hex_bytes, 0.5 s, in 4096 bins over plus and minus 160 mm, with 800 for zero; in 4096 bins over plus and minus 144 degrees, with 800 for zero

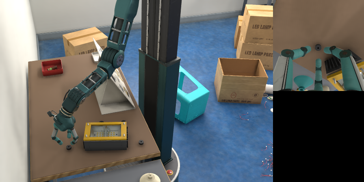R -323 1059 1075, 0 100 0, 89 0 46, 41, tips 0 -33 152, 23 13 152, -23 13 152. Base. Camera 1117, 0 58 81, 100 0 0

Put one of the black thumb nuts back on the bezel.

801801861800800800BAE80081C81386383782D79C83882D800800800
